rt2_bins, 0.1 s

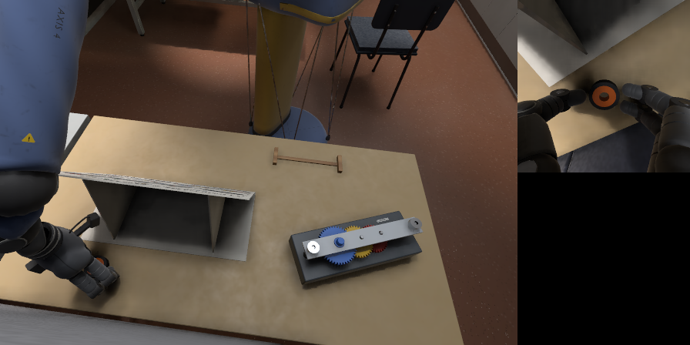R 99 -1161 834, 0 0 -100, 100 -8 0, 53, tips 0 -38 163, 15 37 164, -15 37 164. Base. Camera 465 -1059 1472, -29 45 -85, 80 59 4

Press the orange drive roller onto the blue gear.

0 128 128 128 128 128 128 172 128 129 128 128 127 128 128 126 128 128 128 128
